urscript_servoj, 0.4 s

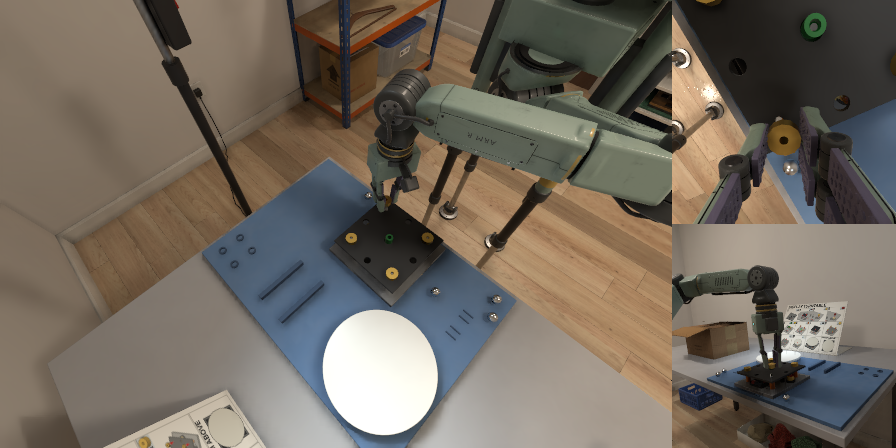R joints -56 111 74 132 65 87 -142, 546 -89 111, 1 0 -100, 89 -45 1, 23. Torso joints 554. Base. Camera 894 138 666, -34 -40 -85, -71 70 -4
servoj([-0.9749, 1.9372, 1.2966, 2.3057, 1.1303, 1.5205, -2.4701])
rq_move(207)
set_torso([0.554])
set_base([0.000, 0.000, 0.0000])

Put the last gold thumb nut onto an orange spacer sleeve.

servoj([-0.9878, 1.9339, 1.3251, 2.3245, 1.1421, 1.4903, -2.5365])
rq_move(222)
set_base([0.000, 0.000, -0.0001])
